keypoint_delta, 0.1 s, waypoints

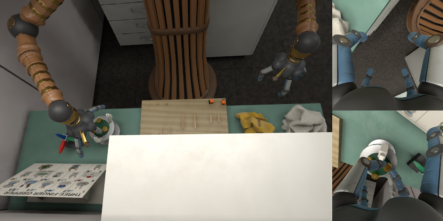R -463 988 263, 0 100 0, -95 0 32, 19, tips 0 -20 178, 128 0 171, 0 19 177, -127 0 172. L 456 1016 515, 0 100 0, -100 0 2, 150, tips 0 85 179, 85 0 179, 0 -84 179, -84 0 179. Base. Camera 1125, -10 94 34, 99 10 0

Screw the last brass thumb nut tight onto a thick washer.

R501499500501501494497500506t500499500i506500497m500501500r495500497 L501500500504501500495500500t500500500i500500500m500500500r500500500 B500500500
